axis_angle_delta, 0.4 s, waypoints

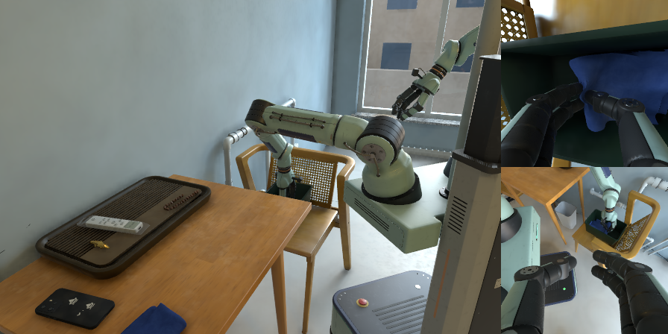R 361 -93 974, 12 61 -78, 97 -23 -3, 26, tips 0 -25 176, 15 23 178, -15 24 178. L 635 267 524, 15 -15 -98, -69 69 -22, 0, tips 0 11 175, 15 -11 178, -15 -11 177. Camera -782 872 1384, 87 -26 -41, -30 -95 -4

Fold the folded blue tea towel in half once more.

right position: 0.0 0.0 0.0; gripper: 2.6; thumb: 0.0 0.0 0.0; index: 0.0 0.0 0.0; middle: 0.0 0.0 0.0
left position: 3.2 -3.1 -3.1; rotation: -0.62 -0.78 -0.02 4.9; thumb: 0.0 -0.6 -0.3; index: 0.0 0.6 -0.2; middle: 0.0 0.4 -0.2
